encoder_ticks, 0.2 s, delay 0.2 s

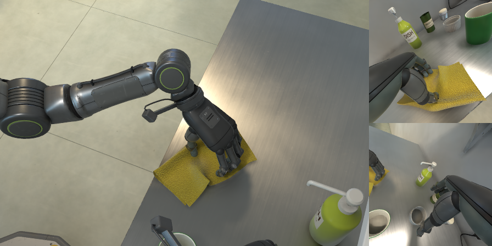R joints 35 23 119 22 -113 20, 644 -296 220, 0 0 -100, 100 0 0, 114, tips 18 -13 147, 25 124 148, 5 125 149, -15 125 145, -33 123 122. L joints 41 -4 68 32 -82 -40, 709 -3 20, -9 -9 -99, -53 85 -3, 59, tips 15 -17 148, 25 -95 149, 5 -94 149, -15 -95 145, -33 -97 130. Torso joints 860. Camera 526 -393 965, 16 47 -87, 93 -38 -3
2442,2313,3399,2293,759,2274,114,18,-13,147,25,124,148,5,125,149,-15,125,145,-33,123,122,2510,2002,2825,2410,1116,1597,59,15,-17,148,25,-95,149,5,-94,149,-15,-95,145,-33,-97,130,860

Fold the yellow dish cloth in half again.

2442,2314,3397,2293,759,2274,114,18,-13,147,25,124,148,5,125,149,-15,125,145,-33,123,122,2569,2012,2707,2493,1060,1396,62,17,-17,148,25,-95,149,5,-96,150,-15,-95,145,-33,-98,130,860
